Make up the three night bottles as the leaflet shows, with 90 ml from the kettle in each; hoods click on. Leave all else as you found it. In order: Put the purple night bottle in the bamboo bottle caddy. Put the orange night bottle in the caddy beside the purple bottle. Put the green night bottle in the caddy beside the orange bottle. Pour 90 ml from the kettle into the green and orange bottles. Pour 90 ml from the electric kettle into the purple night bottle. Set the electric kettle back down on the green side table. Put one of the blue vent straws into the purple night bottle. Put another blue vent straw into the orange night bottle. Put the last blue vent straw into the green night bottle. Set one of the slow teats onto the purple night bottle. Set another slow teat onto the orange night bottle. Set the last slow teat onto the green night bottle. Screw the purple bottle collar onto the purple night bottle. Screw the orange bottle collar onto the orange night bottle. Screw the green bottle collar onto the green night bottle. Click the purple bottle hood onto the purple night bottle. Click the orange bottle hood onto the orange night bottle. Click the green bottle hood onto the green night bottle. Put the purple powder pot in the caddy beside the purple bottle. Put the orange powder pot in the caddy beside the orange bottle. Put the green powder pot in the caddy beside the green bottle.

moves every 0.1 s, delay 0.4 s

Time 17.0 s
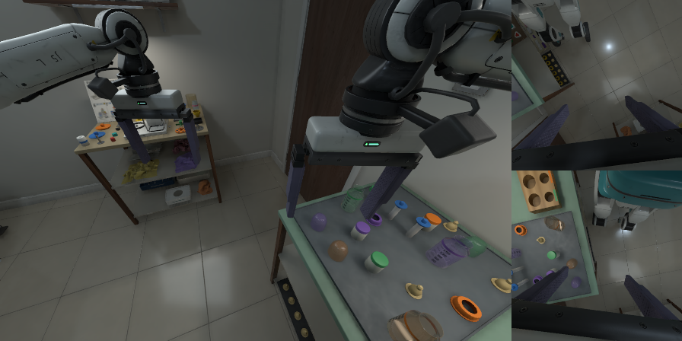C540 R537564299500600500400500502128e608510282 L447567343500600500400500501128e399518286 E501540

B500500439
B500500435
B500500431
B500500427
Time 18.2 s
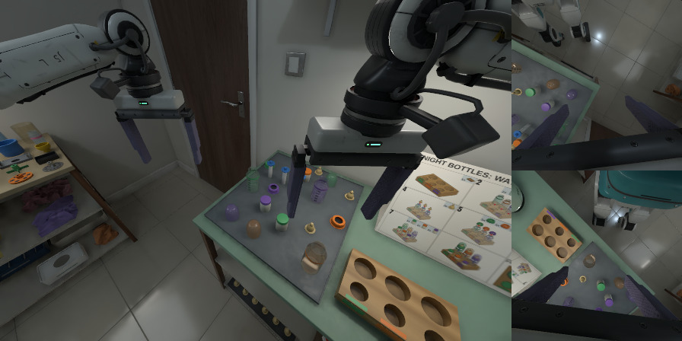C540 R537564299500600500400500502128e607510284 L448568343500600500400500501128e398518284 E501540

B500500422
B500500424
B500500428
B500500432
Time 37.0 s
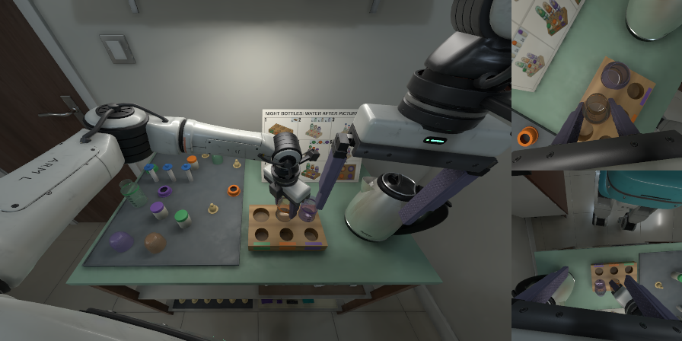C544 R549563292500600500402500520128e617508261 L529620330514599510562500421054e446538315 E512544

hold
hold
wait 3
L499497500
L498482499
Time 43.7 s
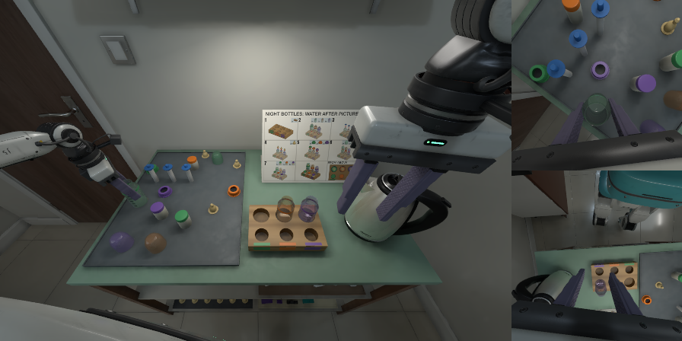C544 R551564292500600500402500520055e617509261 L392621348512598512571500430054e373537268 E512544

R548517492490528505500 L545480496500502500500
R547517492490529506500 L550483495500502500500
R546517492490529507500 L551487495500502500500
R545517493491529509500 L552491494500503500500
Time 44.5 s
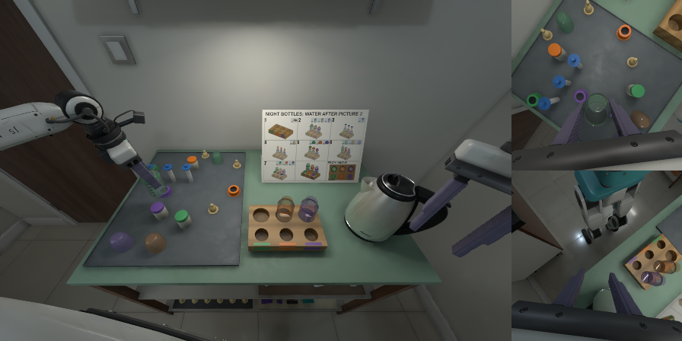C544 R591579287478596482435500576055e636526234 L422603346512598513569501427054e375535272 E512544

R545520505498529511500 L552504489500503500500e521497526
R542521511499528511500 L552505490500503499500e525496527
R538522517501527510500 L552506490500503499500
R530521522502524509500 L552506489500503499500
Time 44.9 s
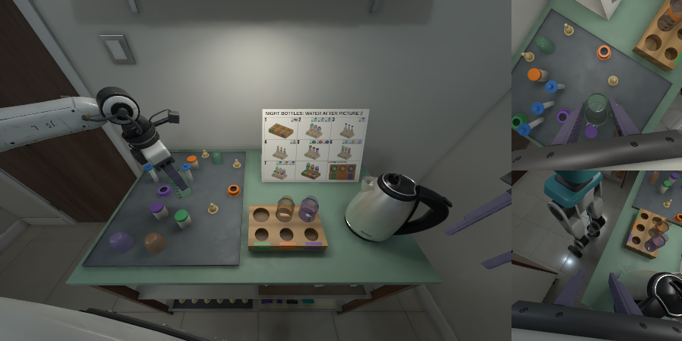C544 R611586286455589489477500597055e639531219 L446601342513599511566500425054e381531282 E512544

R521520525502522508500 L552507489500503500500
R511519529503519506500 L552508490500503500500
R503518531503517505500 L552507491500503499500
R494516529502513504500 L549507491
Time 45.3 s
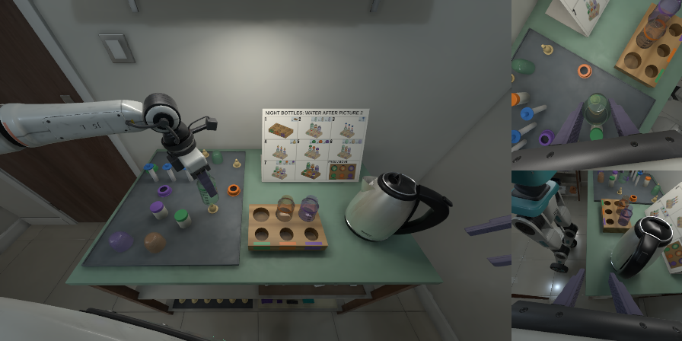C544 R629595291440579511519500598055e640534215 L469603338513599511562500422054e392530295 E512544

R488513524502507502500 L546507491500502499500e540502517
R491507515501503501500 L540507492e537501513
L533507493e530503509
R500500500 L519504496e515501504
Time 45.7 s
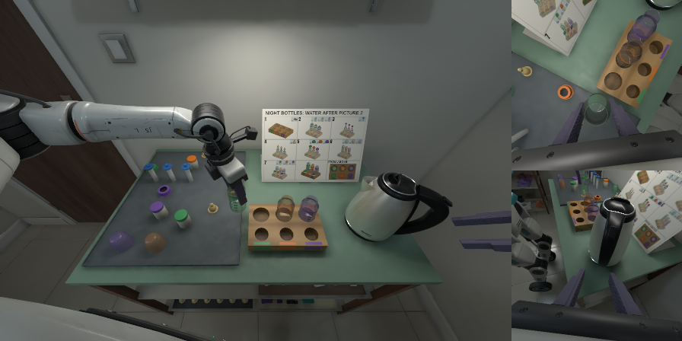C544 R633603303438573529543501590055e640537218 L489606334513599510559500419054e409530306 E512544

Le505498501
hold
hold
hold
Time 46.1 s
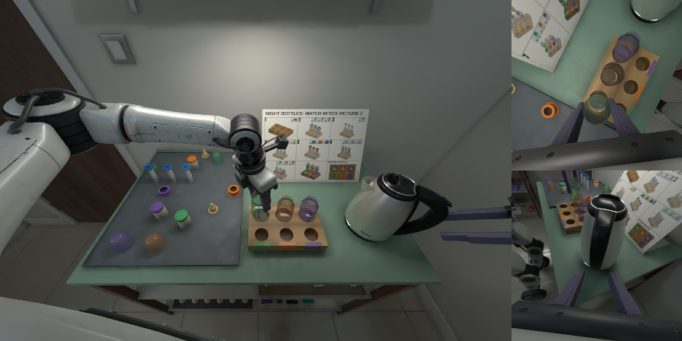C544 R630607309438571534549501587055e639539221 L508610330514599510558500418054e425532312 E512544

hold
R497500497500505500500 L500506500
R494501495500509500500 L500513500
R491506499 L499518499
R488513506500502500500 L500519500
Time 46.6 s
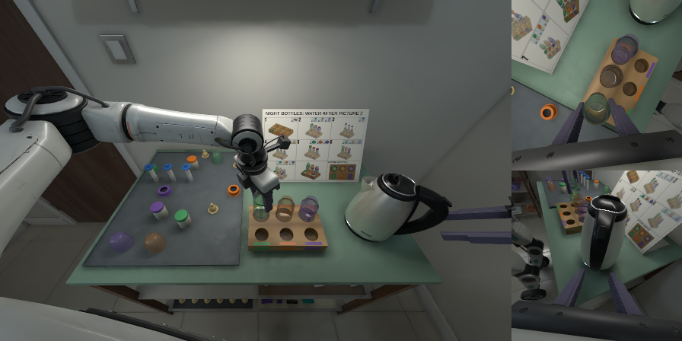C544 R630607309438571535549500587055e639539221 L509610330514598510558500418054e426531313 E512544

R485518511 L500517501
R484520512 L500512500
R483520512 L500506500
R484520511 L500502500
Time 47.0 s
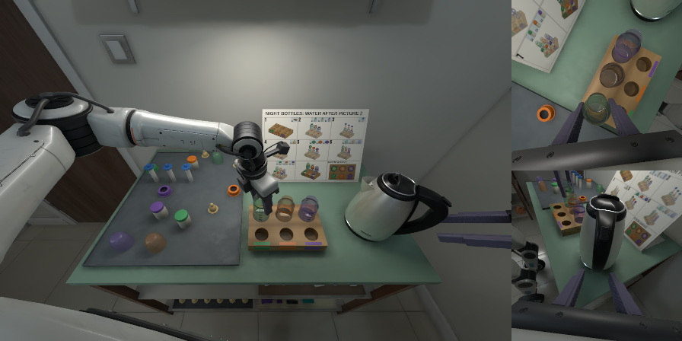C544 R628608309441571540556500583055e640538216 L509615330514598510558500418054e426534313 E512544

R487516509
R491511506
R496506503
hold
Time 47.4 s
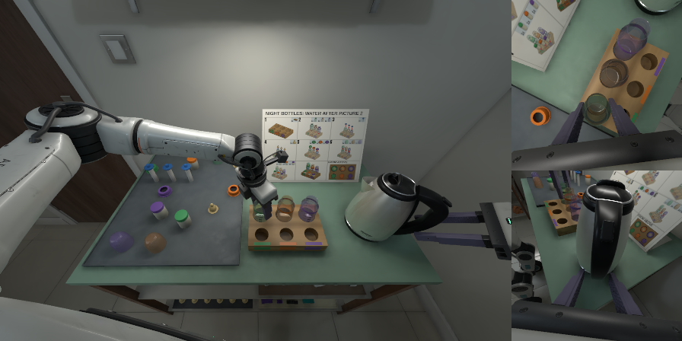C544 R620616313442571540557501582055e639540220 L509620330514598510558500418054e427537313 E512544

hold
R500499500
hold
hold
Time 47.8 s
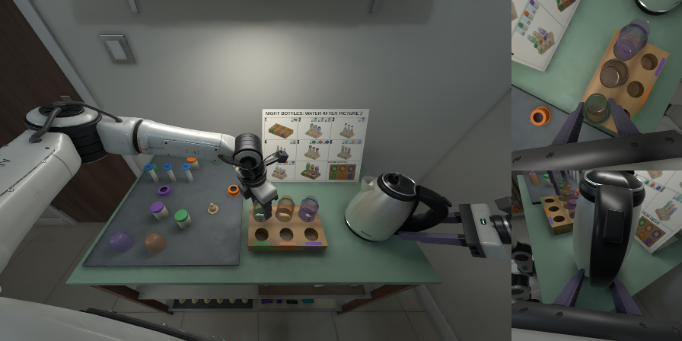C544 R616621316442571540557501582055e639542223 L509620330514598510558500418054e427537313 E512544

R500500500500500500460 L500500500500500500520
R500500500500500500460
R500500500500500500460
R500500500500500500460
R500500500500500500472
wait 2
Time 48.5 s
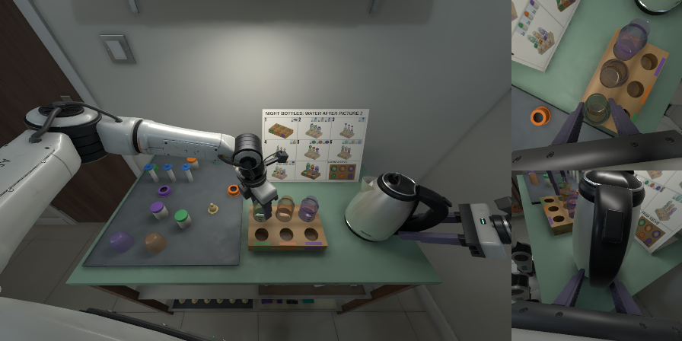C544 R616622316442571540557500582046e639542223 L509620330514598510558500418054e427537313 E512544

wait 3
R500495500 L499491500
R499485500 L498473499
R495474497 L497462499500501500500
R489469493500501500500 L496463499501502499500
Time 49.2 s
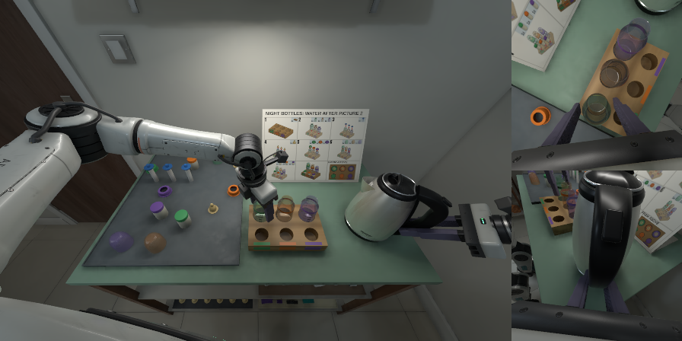C544 R616622316442571540557500582028e639542223 L509620330514598510558500418074e427537313 E512544

R479465491502502501500 L495470505502504496500
R475464485501504501500 L493479513504508493500
R471468482498505499500 L493487517506511490500
R469473482497506498500 L494493519506513489500
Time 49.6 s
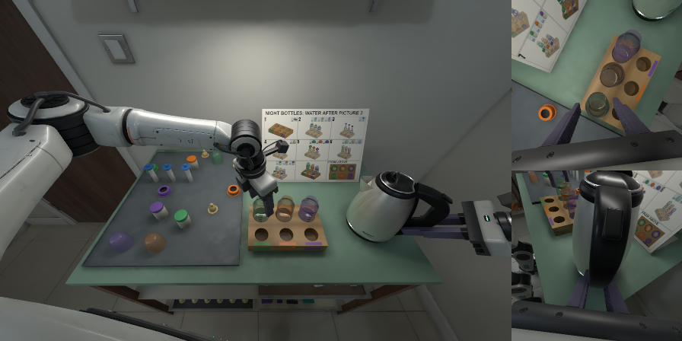C544 R616618315444574538557501582028e639540221 L508610330514598510557500418074e425532312 E512544

R468478482496507498500 L495496520505513488500
R469478482496508498500 L495498519505513488500
R468479482496508497500 L496499518505513488500
R468481483495507498500 L496500518504513487500
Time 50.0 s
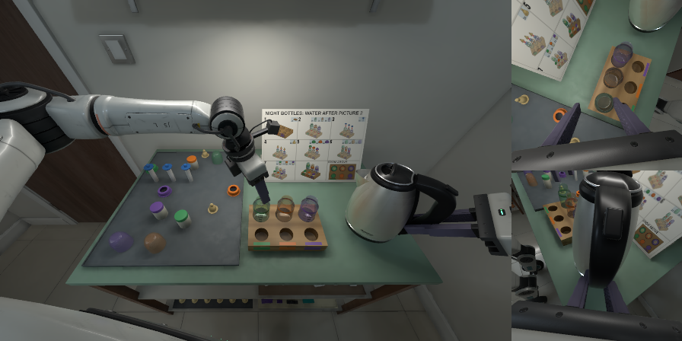C544 R606605309453579539563499578028e639536209 L506600335526596514548500412074e415530309 E512544

R467483485495507498500 L496501518503513487500
R467483486495508497500 L495501519503513487500
R467484485495508497500e500489522 L495501518502513486500e494510496
R466485486495508498500 L495502517501513486500e501519498
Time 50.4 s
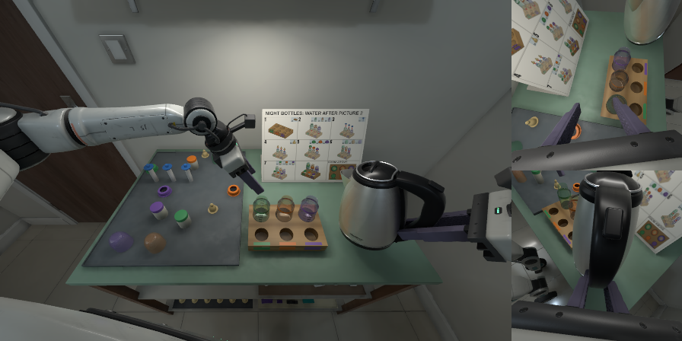C544 R593597301468587536573499569028e639535205 L504599343545588514529500404074e404536304 E512544

R466486487495509498500 L495502517501513487500
R465486489494509498500 L495505515500514487500
R465488489494508498500 L495505517500513488500
R465489490494508497500 L494506519500511489500
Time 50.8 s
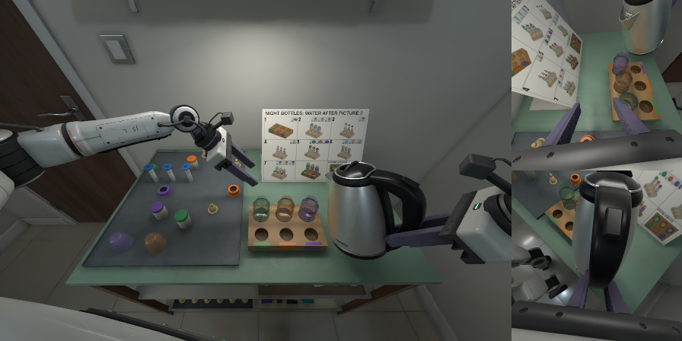C544 R579591294480594528581499559028e640531216 L502600352564576505509499400074e400542301 E512544

R464489491494509497500 L495505514500508492500
R463490492494509498500 L497503506500503496500
R463492493494508499500 L499501502
R463493493494508499500
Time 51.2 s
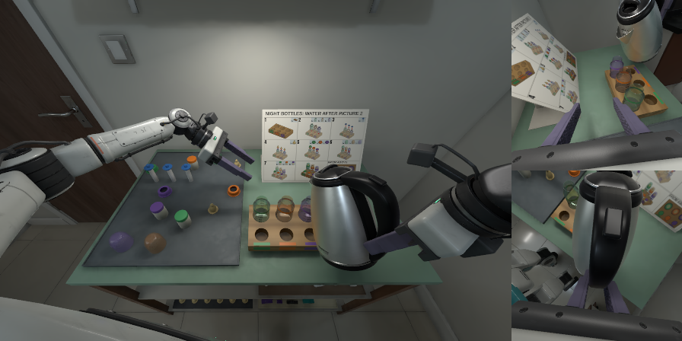C544 R564587288491598517588500547028e635523238 L500602359578562490489499401074e406553303 E512544

R464494494495508498500
R467494496495507499500e468490525
R470495497495507500500e473493519
R474496497496506500500e475496516
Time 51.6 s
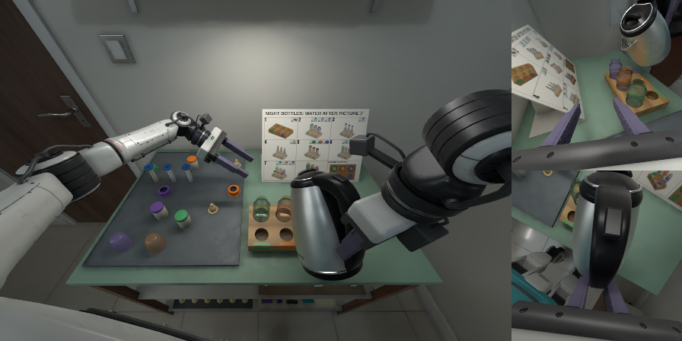C544 R550585284499600505593500536028e621515260 L498603363582555484481500402074e413556305 E512544

R476497497498505499500e478495513
R478496498498504500500e481496510
R479496498498504500500e482497509
R479497499499503500500e480498509
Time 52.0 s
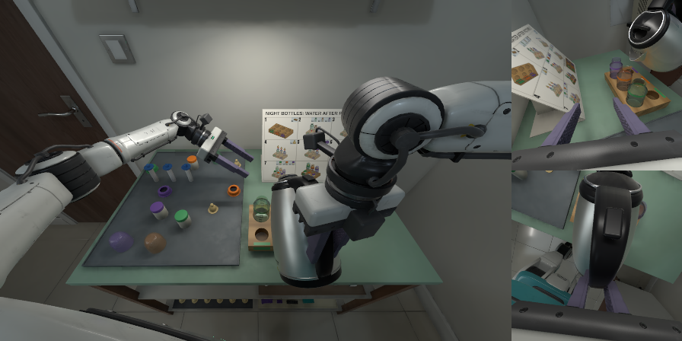C544 R533584281502599490597500523028e605512273 L498603363582556485482500402074e413556305 E512544

R480497499501502500500e482497507
R482497499e485497505
R487497500502500501500e490497503
Re496496500
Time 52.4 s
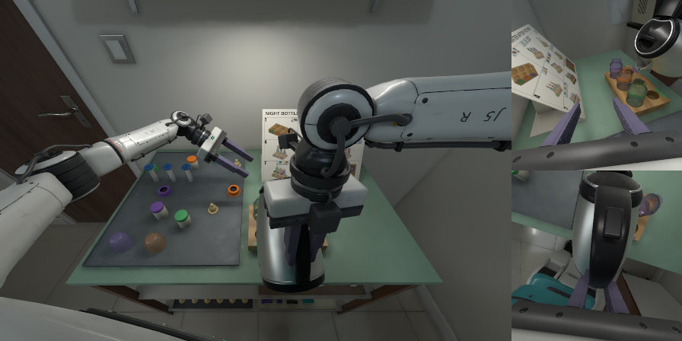C544 R523584280503598482599500516028e595512279 L498603363582556485482500402074e413556305 E512544

hold
R501496501502501500500
hold
R500496501503500500500
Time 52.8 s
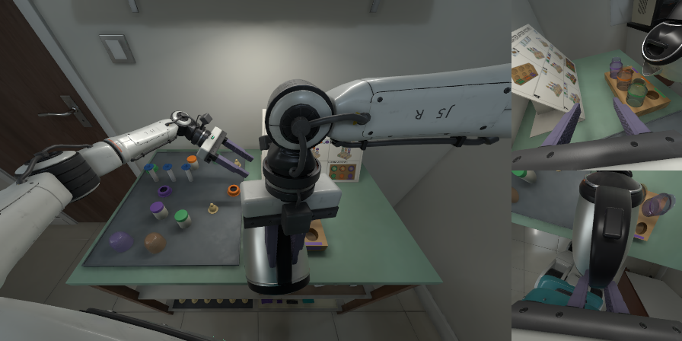C544 R516584279503598480599500514028e588512282 L498603363582556485482500402074e413556305 E512544

hold
hold
R500497502501500501500
R500497503499500501500
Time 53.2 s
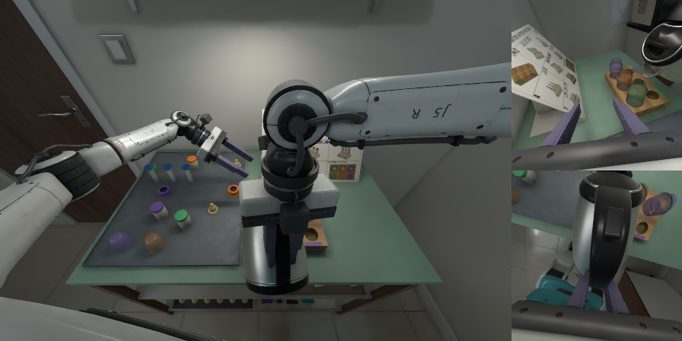C544 R516584279503598480599500514028e588511282 L498603363582556485482500402074e413556305 E512544

R500495505498500500500
R499493505497499499500
R499491505497500499500
R499490504498500500500
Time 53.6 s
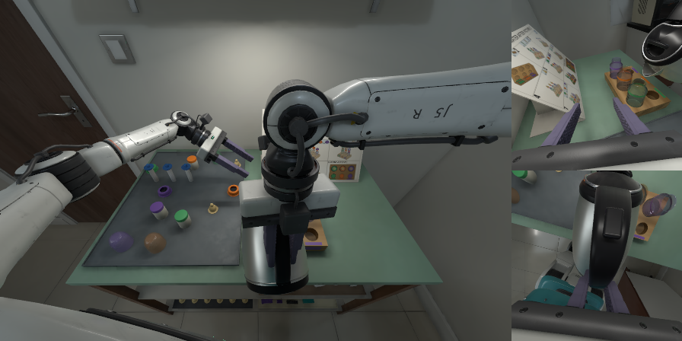C544 R516584280502598480599500514028e588511282 L498603363582556485482500402074e413556305 E512544

R499490504499500500500
R499491504499500500500
R500492503499500500500
R500492503499500500500
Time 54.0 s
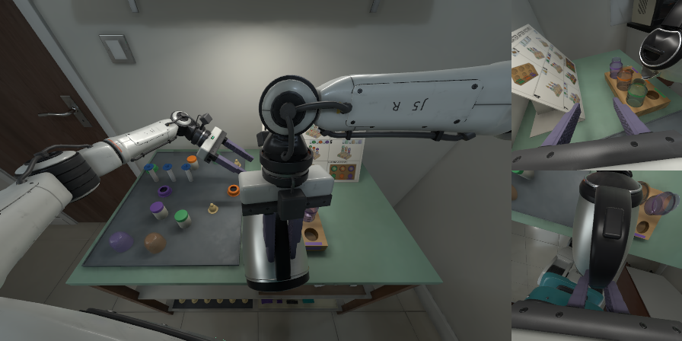C544 R516584281504596473599500514028e586513283 L498603363582556485482500402074e413556305 E512544

R499492503499500500500
R499493502499500500500
R499493502500500500500
R499493503500500500500
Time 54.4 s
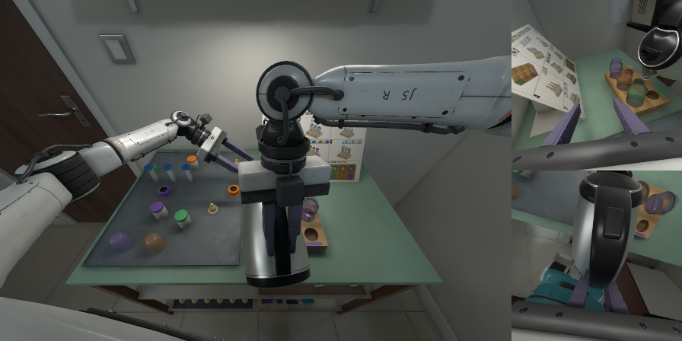C544 R515581283504595468599501514028e585513284 L498603363582556485482500402074e413556305 E512544

R499492504499500500500
R500493503499500500500
R500494502500500500500
hold
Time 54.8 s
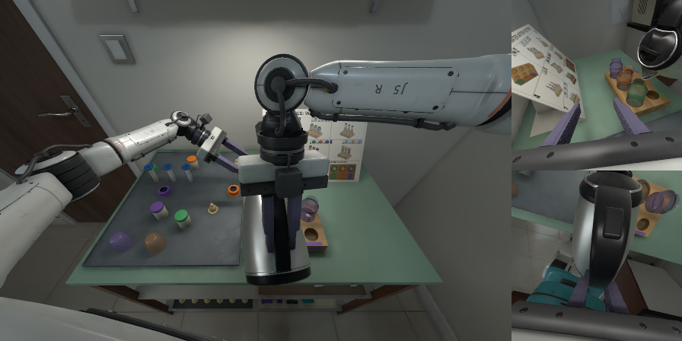C544 R515579283505593464599501514028e584514284 L498603363582556485482500402074e413556305 E512544

hold
hold
R500496501501500500500
hold
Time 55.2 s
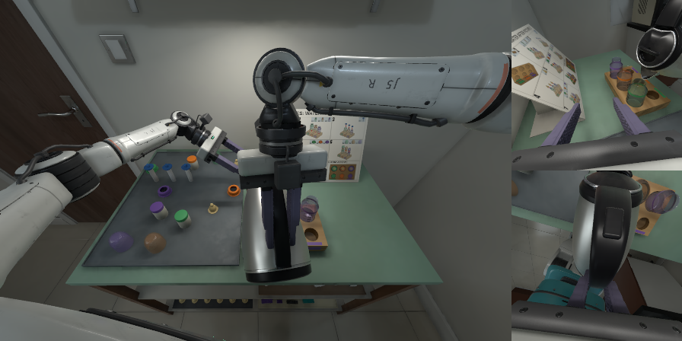C544 R515577285505592461599501514028e582514285 L498603363582556485482500402074e413556305 E512544

hold
hold
hold
hold
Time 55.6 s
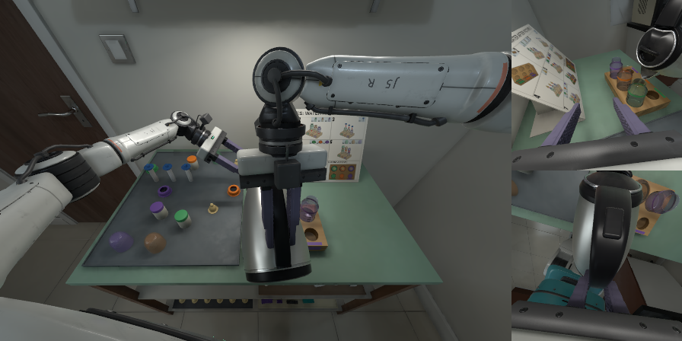C544 R515577285505592461599501514028e582514285 L498603363582556485482500402074e413556305 E512544

hold
hold
hold
hold
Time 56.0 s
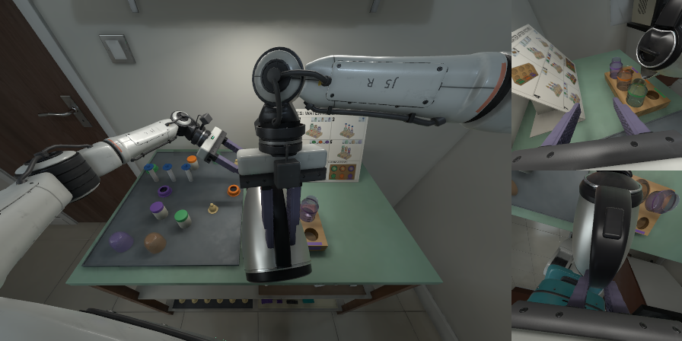C544 R515577285505592461599500514028e582514285 L498603363582556485482500402074e413556305 E512544

hold
hold
hold
R499495502500500500500
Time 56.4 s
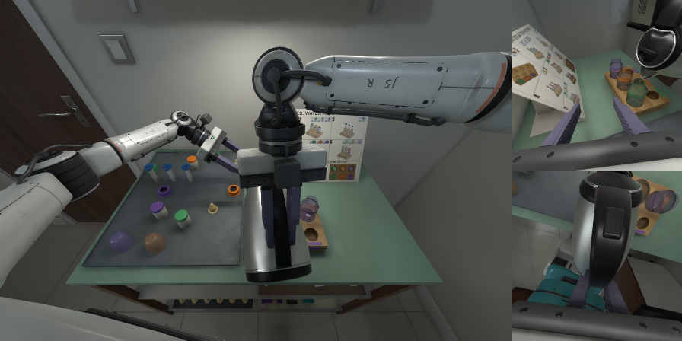C544 R515577285505592461599500514028e582514285 L498603363582556485482500402074e413556305 E512544

R499493503499500500500
R499493503499500500500
R500493502499500500500
R500494502
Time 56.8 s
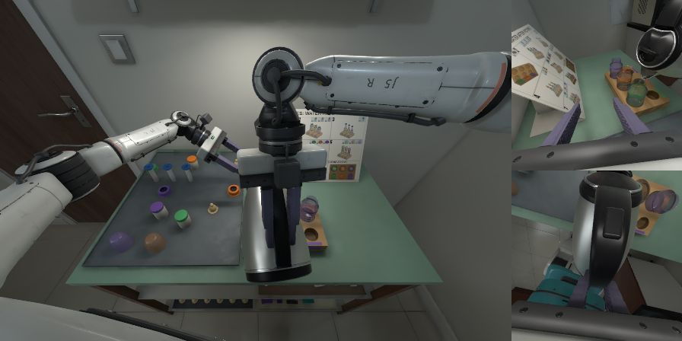C544 R515577285505592461599500514028e582514285 L498603363582556485482500402074e413556305 E512544

hold
hold
hold
R500497501501500500500
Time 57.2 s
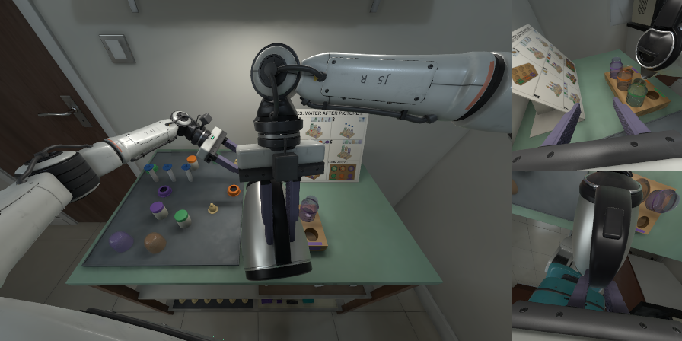C544 R515576286506590457599501514028e581515285 L498603363582556485482500402074e413556305 E512544

hold
hold
R499496500
hold
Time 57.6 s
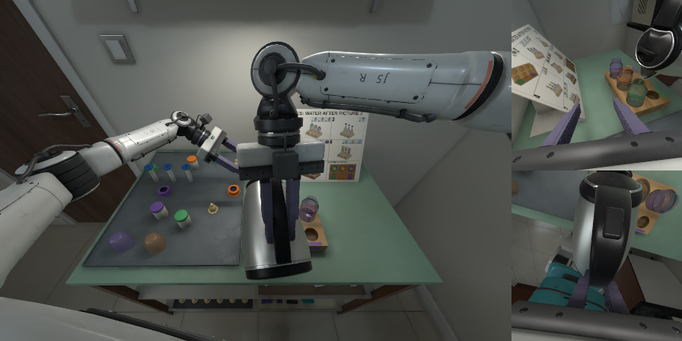C544 R515575286506590457599501514028e580515285 L498603363582556485482500402074e413556305 E512544

hold
hold
hold
hold
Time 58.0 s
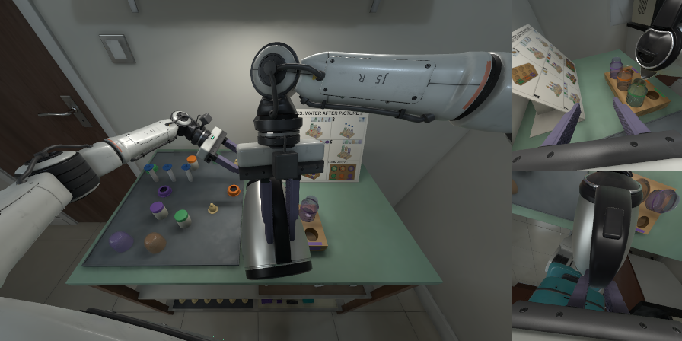C544 R515576286506590457599500514028e580515286 L498603363582556485482500402074e413556305 E512544

hold
hold
hold
hold
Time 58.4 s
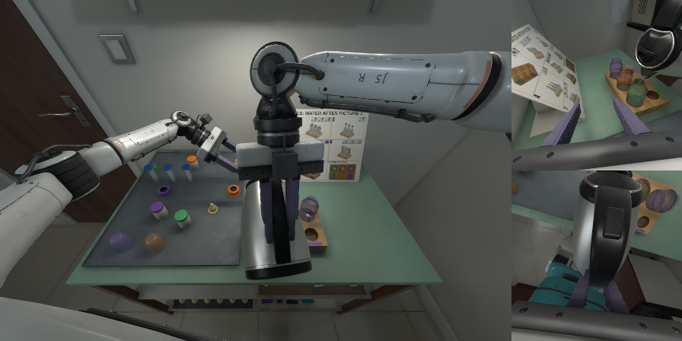C544 R515575286506590457599500514028e580515286 L498603363582556485482500402074e413556305 E512544

hold
hold
hold
hold
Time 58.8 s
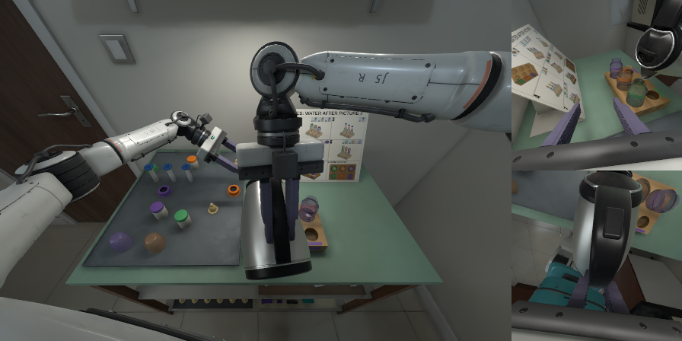C544 R515575286506590457599500514028e580515286 L498603363582556485482500402074e413556305 E512544

hold
hold
hold
hold
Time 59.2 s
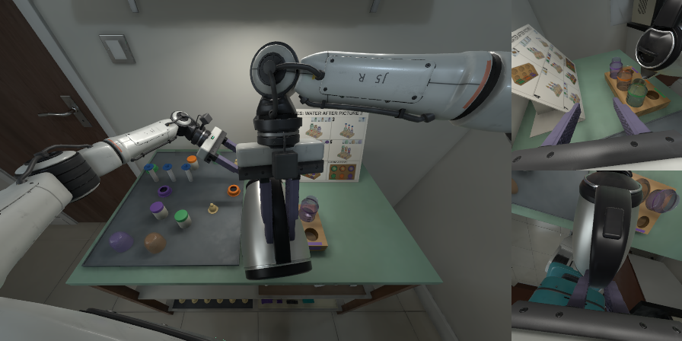C544 R515575286506590457599500514028e580515286 L498603363582556485482500402074e413556305 E512544

hold
hold
hold
hold
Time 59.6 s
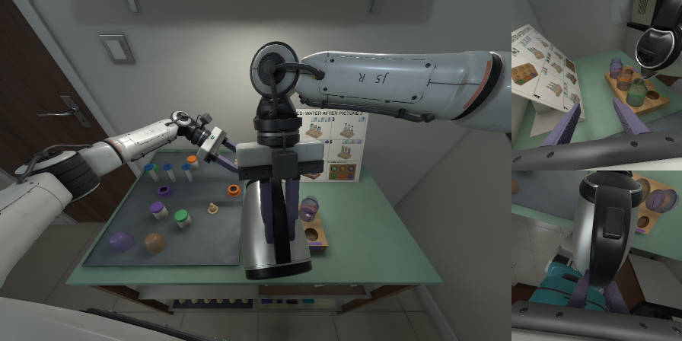C544 R515575286506590457599500514028e580515286 L498603363582556485482500402074e413556305 E512544

hold
hold
hold
hold
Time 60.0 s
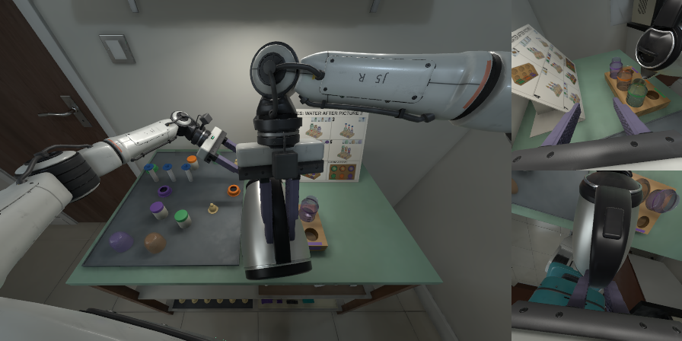C544 R515575286506590457599500514028e580515286 L498603363582556485482500402074e413556305 E512544

hold
hold
hold
hold
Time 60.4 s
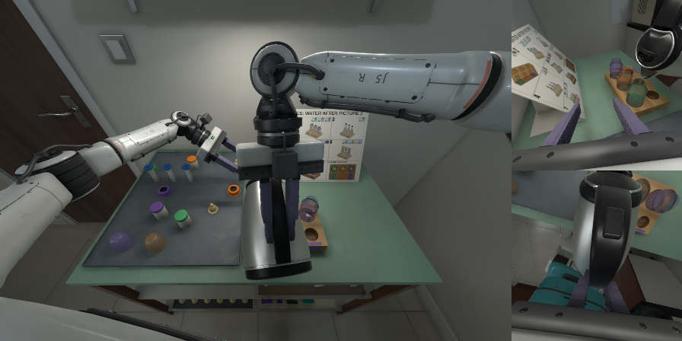C544 R515575286506590457599500514028e580515286 L498603363582556485482500402074e413556305 E512544

hold
hold
hold
hold
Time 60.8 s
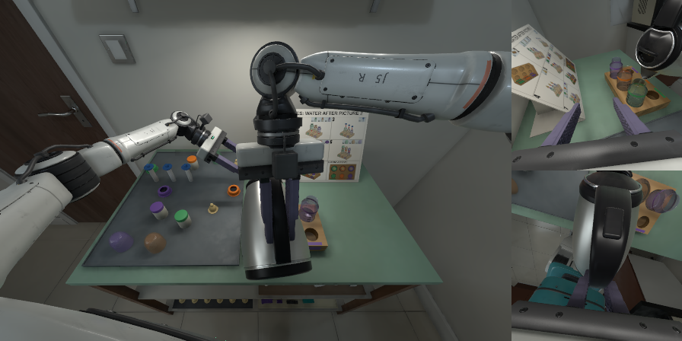C544 R515575286506590457599500514028e580515286 L498603363582556485482500402074e413556305 E512544

hold
hold
hold
hold
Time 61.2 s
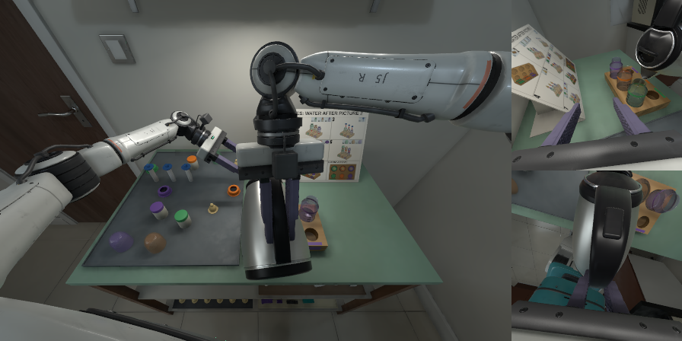C544 R515575286506590457599500514028e580515286 L498603363582556485482500402074e413556305 E512544

R500497500
R500500498503500500500
R501503497505500501500
R501505496506500501500
